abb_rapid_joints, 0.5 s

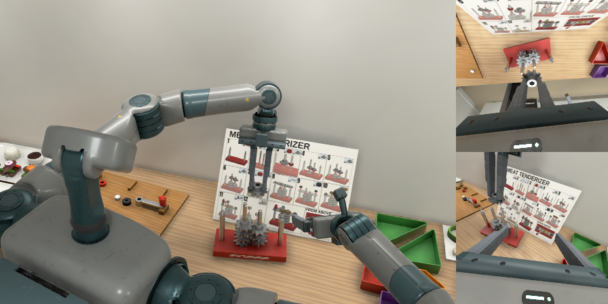R joints 96 77 -100 128 -113 31 -155, 608 -274 228, 65 53 -54, 63 -78 0, 128. L joints 97 1 -85 58 -67 102 -100, 626 -77 244, -32 -11 -94, 33 -94 -1, 25. Torso joints 738. Base. Camera -460 -565 1169, 73 39 -57, 49 -87 2
T_ROB_R: MoveAbsJ [95.7,76.6,-100.4,128.1,-113.2,30.6,-155.0], vmax, fine, tool0;
T_ROB_R: g_MoveTo 128.0;
T_ROB_L: MoveAbsJ [96.5,1.3,-85.4,57.9,-67.3,101.7,-100.2], vmax, fine, tool0;
T_ROB_L: g_MoveTo 25.2;
Set_torso [738.1];
Set_base [0.0,0.0,0.0];

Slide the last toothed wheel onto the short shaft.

T_ROB_L: MoveAbsJ [93.3,-0.8,-86.6,56.5,-69.6,99.7,-104.4], vmax, fine, tool0;
T_ROB_L: g_MoveTo 0.4;
Set_base [-0.2,0.2,0.0];
